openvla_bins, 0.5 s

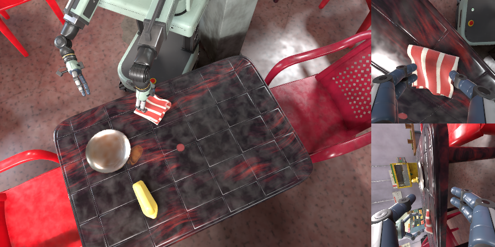R -484 -155 1231, 39 92 0, -13 6 99, 69, tips 0 -44 146, 12 43 146, -12 43 147. L -171 -101 1180, -1 34 94, 47 -83 30, 63, tips 0 41 145, 12 -40 147, -12 -39 147. Camera 1860, 0 -34 -94

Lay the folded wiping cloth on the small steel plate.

128 128 128 128 128 128 141 128 128 128 128 128 128 128 128 128 127 138 148 128 128 128 111 128 124 128 128 131 128 128 131 128
